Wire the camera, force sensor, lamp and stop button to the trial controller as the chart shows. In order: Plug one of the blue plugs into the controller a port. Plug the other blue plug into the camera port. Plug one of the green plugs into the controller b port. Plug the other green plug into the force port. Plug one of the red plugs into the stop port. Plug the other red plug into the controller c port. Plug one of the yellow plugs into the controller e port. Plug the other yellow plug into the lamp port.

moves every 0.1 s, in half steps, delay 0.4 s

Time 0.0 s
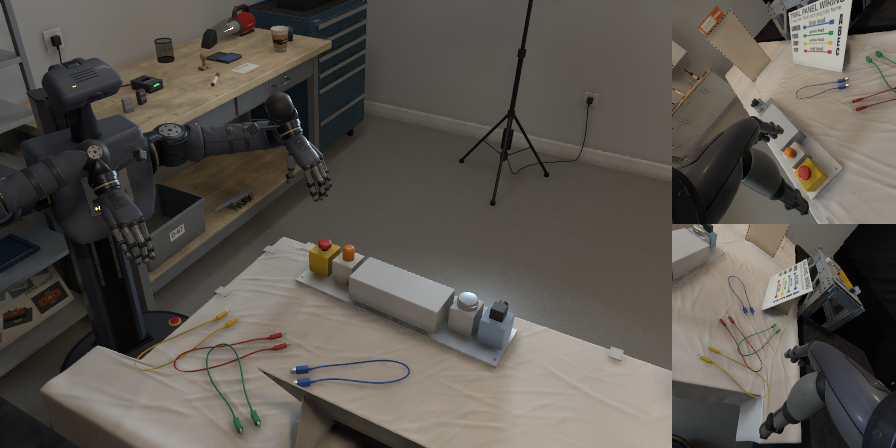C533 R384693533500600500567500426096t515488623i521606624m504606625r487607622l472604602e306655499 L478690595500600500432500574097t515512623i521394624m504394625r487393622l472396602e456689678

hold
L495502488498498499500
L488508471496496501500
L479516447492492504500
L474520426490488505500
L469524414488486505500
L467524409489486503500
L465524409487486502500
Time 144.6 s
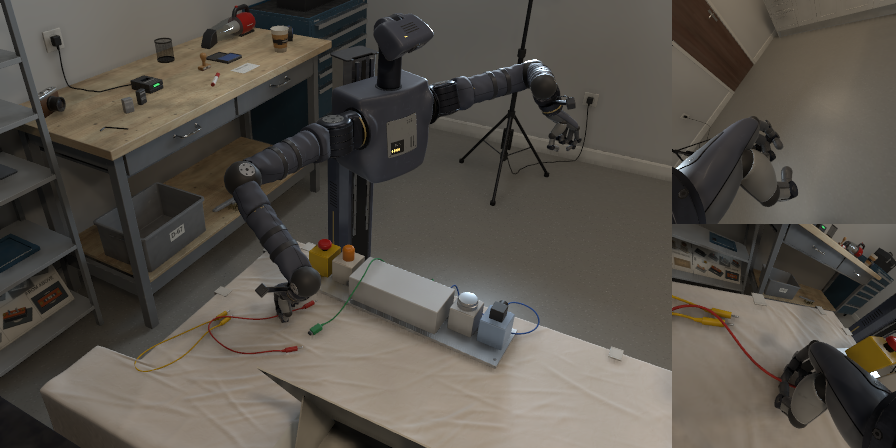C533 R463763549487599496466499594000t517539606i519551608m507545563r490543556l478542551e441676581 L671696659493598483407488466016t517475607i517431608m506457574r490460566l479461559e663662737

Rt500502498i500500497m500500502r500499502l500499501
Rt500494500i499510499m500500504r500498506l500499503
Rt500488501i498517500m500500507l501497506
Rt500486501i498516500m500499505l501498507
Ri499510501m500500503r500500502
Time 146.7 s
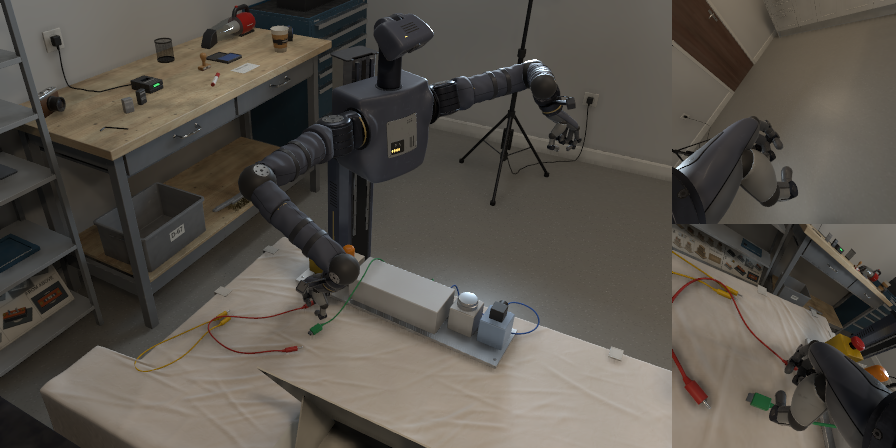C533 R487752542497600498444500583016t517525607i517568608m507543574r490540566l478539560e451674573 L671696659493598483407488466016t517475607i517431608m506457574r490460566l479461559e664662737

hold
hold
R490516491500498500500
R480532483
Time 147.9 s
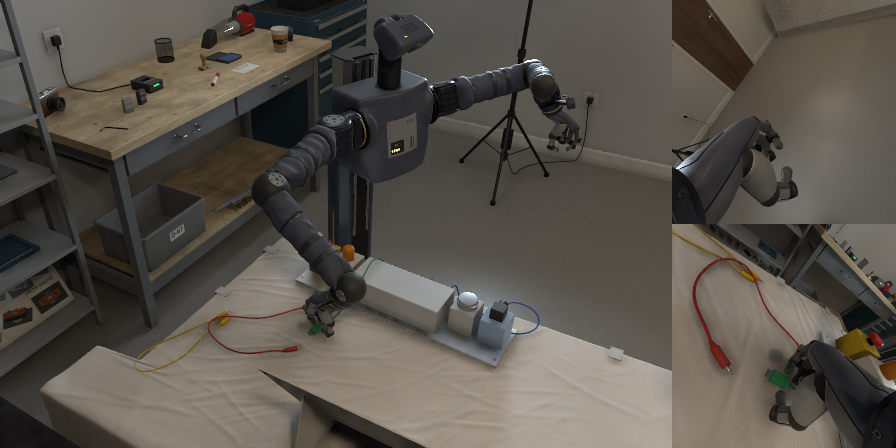C533 R488762536499600500438500578016t517525607i517568608m507543574r490540566l478539560e460676567 L671696659493598482407488466016t517475607i517431608m506457574r490460566l479461559e663662737

Rt500505500i500495500
hold
Ri500495500
Rt500503500i501495500
Ri501495500
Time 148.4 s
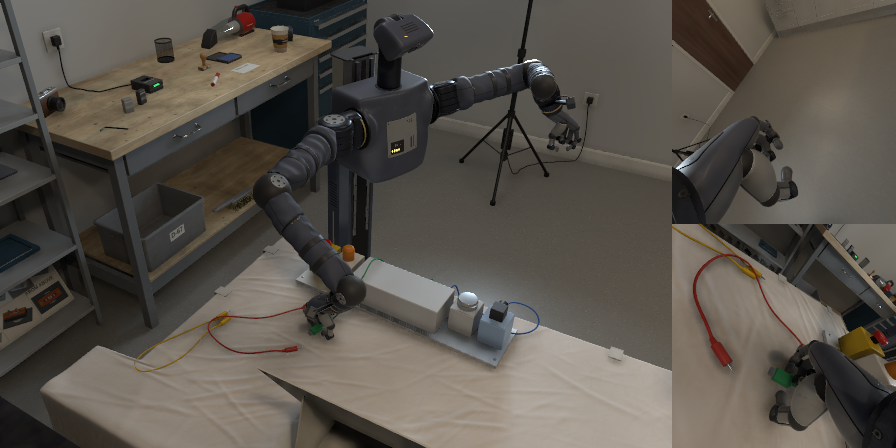C533 R488763536500600499438500578016t517525607i517568608m507543574r490540566l478539560e460677567 L671696659493598482407488466016t517475607i517431608m506457574r490460566l479461559e663662737

Rt500502500i501495500
Rt500501498i500497498
Rt501509495i502490494m500500498r500500498l501501498
Rt502517491i503485490m500500497r500500497
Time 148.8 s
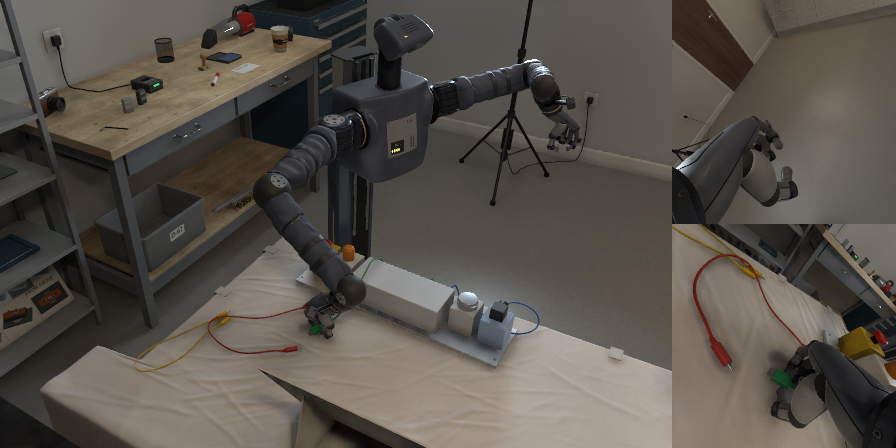C533 R488763536500600499438500578008t517530607i518562608m507543574r490540566l478539560e460677567 L671696659493598482407488466016t517475607i517431608m506457574r490460566l479461559e663662737

Rt502518491i503484490m500500497l501500497
Rt502519491i503482490m500500497r500500497l501500497
Ri503481489m500500497r500500497
Rm500500497l500500498
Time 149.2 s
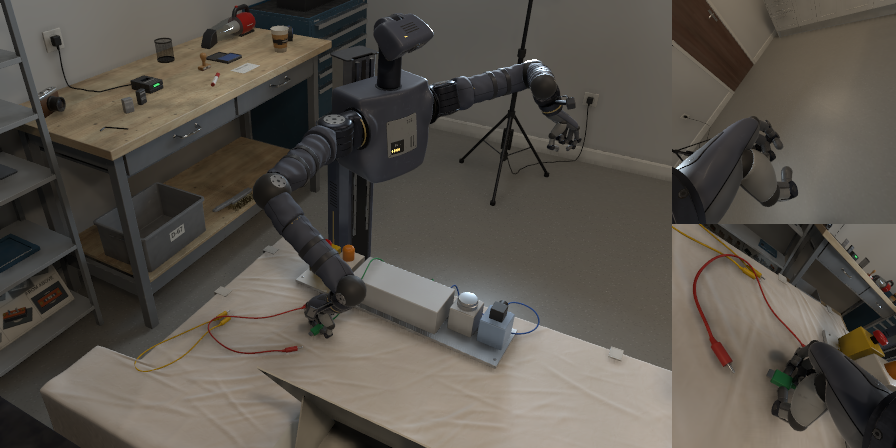C533 R488763536500600499438500578005t517531605i519559607m507543573r490541565l479539559e460677567 L671696659493598482407488466016t517475607i517431608m506457574r490460566l479461559e663662737

Rt503518491i503481488m500500497r500500497l500500498
hold
R500488500m500500497r500501497l500501498
R500466500
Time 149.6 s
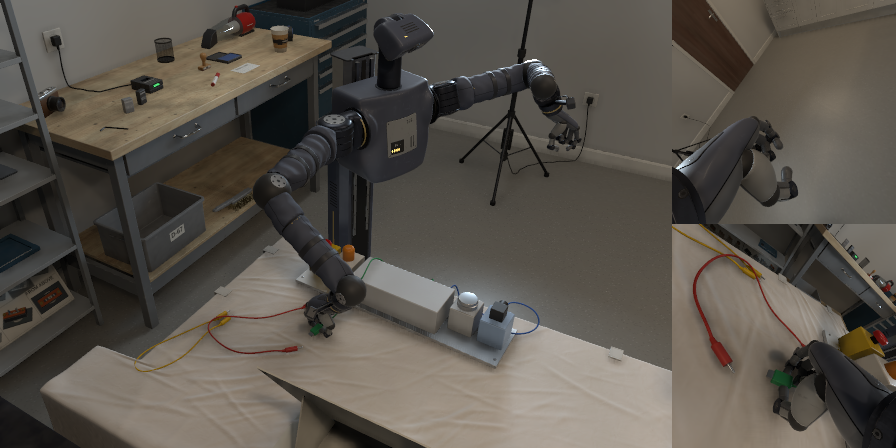C533 R488763536500600499438500578003t517533605i519559608m507543570r490540562l479540556e460677567 L671696659493598482407488466016t517475607i517431608m506457574r490460566l479461559e663662737

R510446503
R529434509499498502500m500501498r500501498l500501498
R548426514499496504500
R568424516499496504500
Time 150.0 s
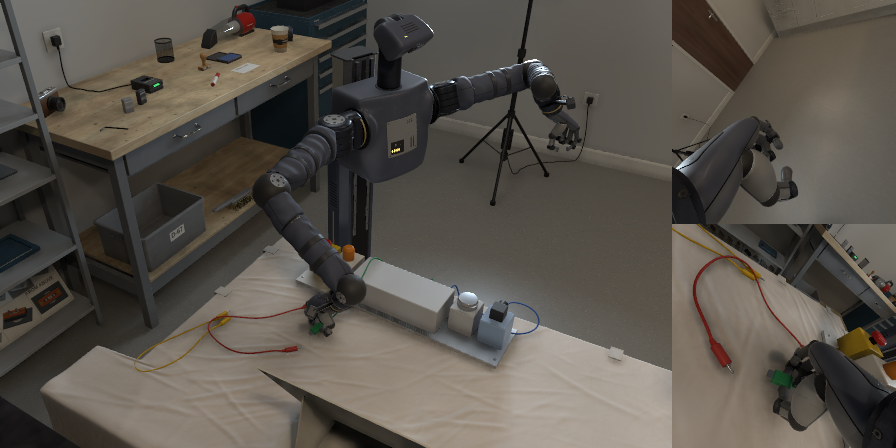C533 R488762536499600499438500578003t517533606i519559608m507543566r490541558l479540553e460677567 L671696659493598483407488466016t517475607i517431608m506457574r490460566l479461559e663662737

R578424519499496502500t504518490m500501499r499501499e532472485
R581426522497496501500
R581430529497496503500
R584436538499496504500e550470483
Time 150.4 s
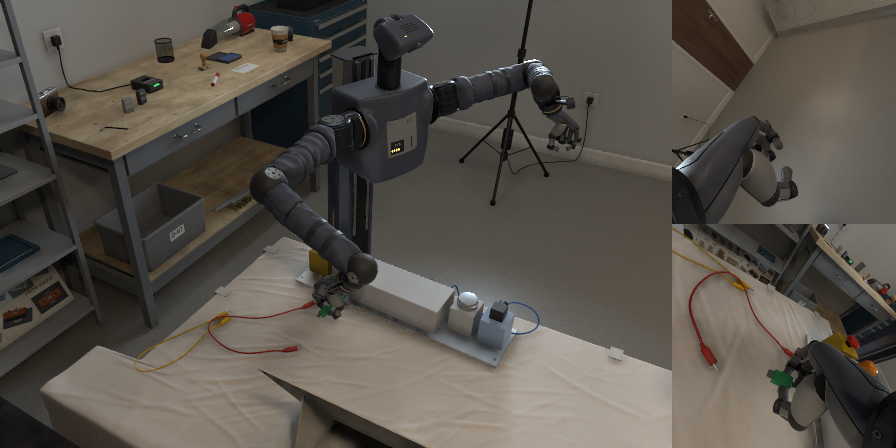C533 R496747538498600498436500577004t517533606i519559608m507544564r490542556l478541551e459673568 L671696659493598483407488466016t517475607i517431608m506457574r490460566l479461559e663662737

R586446547499496502500e558460483
R588458554499496502500e559464486
R587470562499496502500e563474487
R585482570499496502500
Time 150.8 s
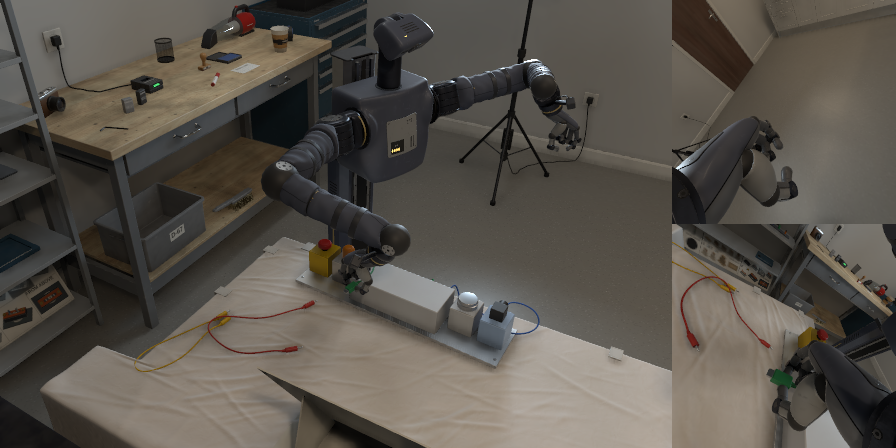C533 R513732543496600496434500575004t518533606i519559608m507545563r490542556l478541551e466668564 L671696659493598483407488466016t517475607i517431608m506457574r490460566l479461559e664662737

R583492573497496501500
R586498572497496501500
R587504568499496502500
R590510565499496502500
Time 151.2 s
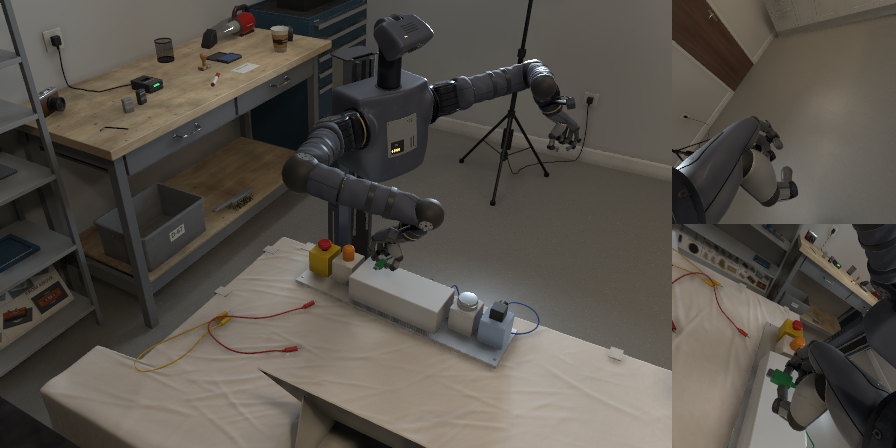C533 R532724555495600495431500573004t518533606i519559608m507545563r490542556l478541551e479661561 L671696659493598483407488466016t517475607i517431608m506457574r490460566l479461559e663662737

R595518556499496502500e601500506
R598526547499496502500e608508512
R596532534498496499500e606518518
R590536521498496499500e596520523
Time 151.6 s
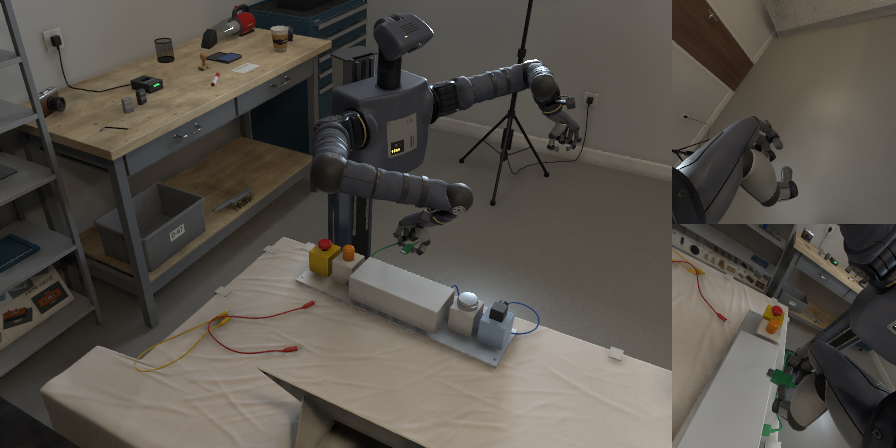C533 R550723570493599493429500571004t518533606i519559608m507545563r490542556l478541551e496659559 L671696659493598483407488466016t517475607i517431608m506457574r490460566l479461559e663662737

R582538508498496499500e584524525
R572536498498496499500
R566536492498496499500
R559536486498496499500
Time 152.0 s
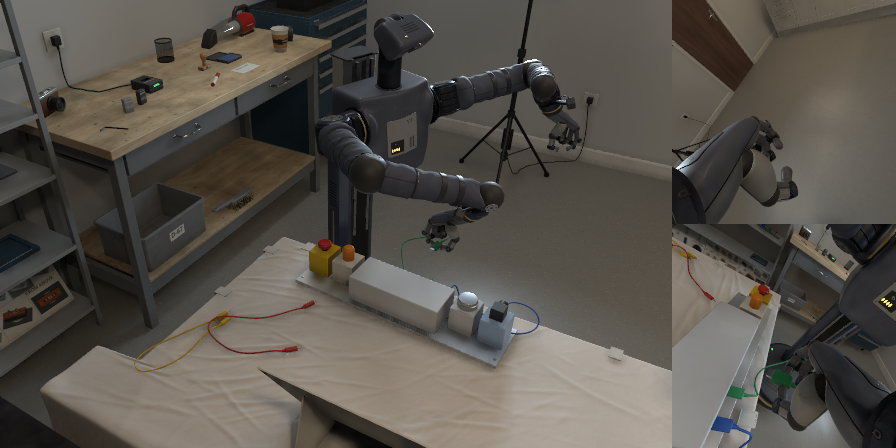C533 R570729579491599491427499568004t518533606i519559608m507545563r490542556l478541551e519661561 L671696659493598483407488466016t517475607i517431608m506457574r490460566l479461559e663662737

R551534485
R544530483497498501500
R540528481
R538528481498498499500
